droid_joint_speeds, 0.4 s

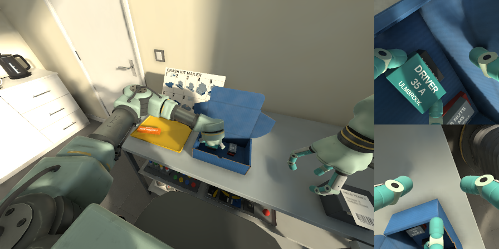R joints 126 49 -119 122 -98 92 91, 403 -235 1049, 0 0 -100, -61 80 0, 59, tips 0 -38 147, 33 19 147, -32 19 147. L joints 89 24 -106 111 -161 93 70, 564 73 909, 57 1 -82, 82 1 57, 75, tips 0 48 147, 38 -23 147, -38 -23 147. Torso joints 370. Base. Head 22 42. Camera 103 31 1411, 68 28 -67, 38 -92 0

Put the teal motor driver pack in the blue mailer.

[0.00, 0.00, 0.00, 0.00, 0.00, 0.00, 0.00, 0.58, 0.000, 0.000, 0.000, 0.000, 0.000, 0.000, 0.000, 0.000, 0.000, 0.00, 0.00, 0.00, 0.00, 0.00, 0.00, 0.00, 0.55, 0.000, 0.000, 0.000, 0.012, -0.006, 0.003, -0.014, -0.003, 0.003, 0.000, 0.000, 0.000, 0.000, 0.00, 0.00]
